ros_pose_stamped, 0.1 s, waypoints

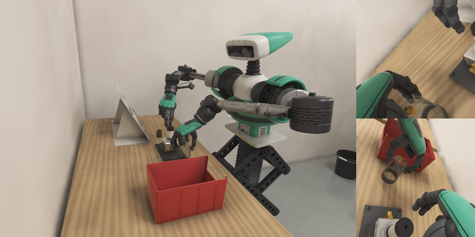R 428 -76 160, 0 -1 -100, 47 88 -1, 70, tips 15 4 124, 24 90 125, 6 89 125, -10 40 64, -22 40 58. L 424 116 114, -1 0 -100, -96 26 1, 47, tips 15 -13 124, 24 -74 125, 6 -75 125, -10 -43 56, -22 -42 51. Base. Camera 719 833 511, -32 -89 -33, -94 33 4
right_pose: {position: {x: 0.4277, y: -0.0761, z: 0.1599}, orientation: {x: 0.244, y: 0.970, z: -0.004, w: 0.004}}
right_gripper: {position: 0.0701}
right_thumb: {thumb_x: 0.0149, thumb_y: 0.0044, thumb_z: 0.1242}
right_index: {index_x: 0.0239, index_y: 0.0896, index_z: 0.1252}
right_middle: {middle_x: 0.0064, middle_y: 0.0895, middle_z: 0.1252}
right_ring: {ring_x: -0.0102, ring_y: 0.0401, ring_z: 0.0635}
right_little: {little_x: -0.0218, little_y: 0.0401, little_z: 0.0577}
left_pose: {position: {x: 0.4244, y: 0.1160, z: 0.1136}, orientation: {x: 0.607, y: -0.795, z: -0.002, w: 0.003}}
left_gripper: {position: 0.0466}
left_thumb: {thumb_x: 0.0148, thumb_y: -0.0132, thumb_z: 0.1244}
left_index: {index_x: 0.0239, index_y: -0.0742, index_z: 0.1251}
left_middle: {middle_x: 0.0062, middle_y: -0.0753, middle_z: 0.1252}
left_ring: {ring_x: -0.0098, ring_y: -0.0429, ring_z: 0.0556}
left_little: {little_x: -0.0220, little_y: -0.0421, little_z: 0.0507}
base: {forward: 0.0000, left: 0.0000, turn_left: 0.000}

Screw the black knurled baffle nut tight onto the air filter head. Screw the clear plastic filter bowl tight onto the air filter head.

right_pose: {position: {x: 0.4204, y: -0.1384, z: 0.1716}, orientation: {x: 0.256, y: 0.964, z: 0.011, w: 0.072}}
right_gripper: {position: 0.0763}
right_thumb: {thumb_x: 0.0152, thumb_y: 0.0004, thumb_z: 0.1241}
right_index: {index_x: 0.0239, index_y: 0.0929, index_z: 0.1250}
right_middle: {middle_x: 0.0064, middle_y: 0.0927, middle_z: 0.1251}
right_ring: {ring_x: -0.0102, ring_y: 0.0401, ring_z: 0.0655}
right_little: {little_x: -0.0218, little_y: 0.0401, little_z: 0.0586}
left_pose: {position: {x: 0.4247, y: 0.0817, z: 0.1773}, orientation: {x: 0.608, y: -0.794, z: -0.004, w: 0.000}}
left_gripper: {position: 0.0325}
left_thumb: {thumb_x: 0.0165, thumb_y: -0.0366, thumb_z: 0.1204}
left_index: {index_x: 0.0227, index_y: -0.0644, index_z: 0.1231}
left_middle: {middle_x: 0.0064, middle_y: -0.0647, middle_z: 0.1230}
left_ring: {ring_x: -0.0099, ring_y: -0.0422, ring_z: 0.0560}
left_little: {little_x: -0.0213, little_y: -0.0412, little_z: 0.0508}
base: {forward: -0.0001, left: -0.0001, turn_left: 0.000}
